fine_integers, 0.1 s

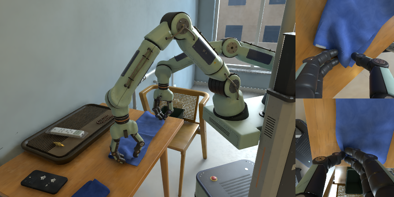R 255 470 774, 2 1 -100, 71 70 2, 0, tips 0 -9 177, 15 9 178, -15 9 178. L -28 742 779, 0 -7 -100, -1 -100 7, 36, tips 0 30 176, 15 -29 178, -15 -28 178. Camera -782 872 1384, 87 -26 -41, -30 -95 -4
25501,47027,77385,12039,28922,303,0,0,-855,17738,1517,893,17791,-1517,939,17844,-2755,74241,77877,30719,-192,-31,3606,0,3019,17627,1517,-2860,17800,-1517,-2816,17820

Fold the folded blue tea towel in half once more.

25498,47032,77260,12041,28929,290,0,0,836,16943,1517,-310,17273,-1517,-268,17311,-2760,74269,77829,30716,-194,-28,2813,0,2619,17627,1517,-2360,17800,-1517,-2316,17820
